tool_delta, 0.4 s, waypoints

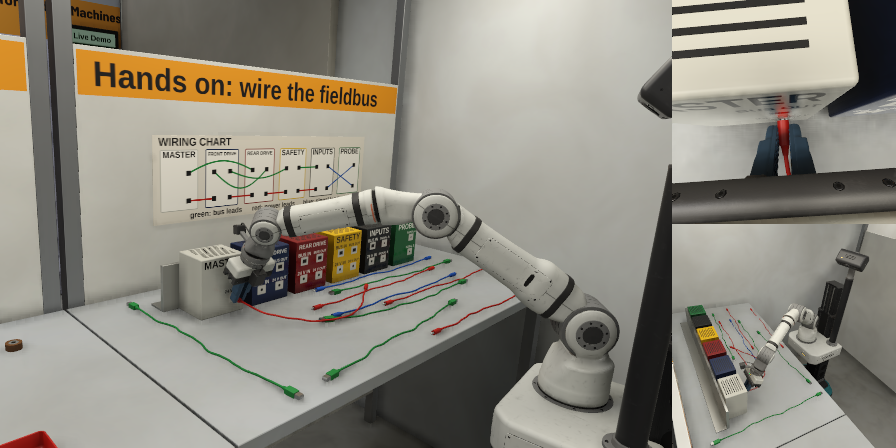R -214 461 1212, -33 88 33, 69 -1 73, 11. Base. Camera 510, 1 21 98, 100 -6 0

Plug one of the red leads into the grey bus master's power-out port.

R509500505500502500489 B500500500
